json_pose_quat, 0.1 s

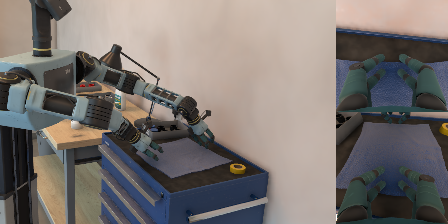R 388 284 44, 43 63 -65, 82 -57 0, 28, tips 19 -22 131, 19 22 131, -19 22 131, -19 -22 131. L 561 502 40, 35 43 -83, 78 -63 0, 29, tips 19 22 131, 19 -22 131, -19 -22 131, -19 21 131. Camera 852 -1250 707, -25 92 -29, 96 28 5
{"right": {"position": [0.388, 0.284, 0.044], "rotation": [0.195, -0.804, -0.423, -0.370], "gripper": 0.028, "thumb": [0.019, -0.022, 0.131], "index": [0.019, 0.022, 0.131], "middle": [-0.019, 0.022, 0.131], "ring": [-0.019, -0.022, 0.131]}, "left": {"position": [0.561, 0.502, 0.040], "rotation": [0.126, -0.863, -0.412, -0.263], "gripper": 0.029, "thumb": [0.019, 0.022, 0.131], "index": [0.019, -0.022, 0.131], "middle": [-0.019, -0.022, 0.131], "ring": [-0.019, 0.021, 0.131]}}

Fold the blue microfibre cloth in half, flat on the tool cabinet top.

{"right": {"position": [0.389, 0.290, 0.028], "rotation": [0.197, -0.802, -0.423, -0.373], "thumb": [0.019, -0.021, 0.131]}, "left": {"position": [0.563, 0.506, 0.026], "rotation": [0.126, -0.863, -0.410, -0.266], "ring": [-0.019, 0.022, 0.131]}}
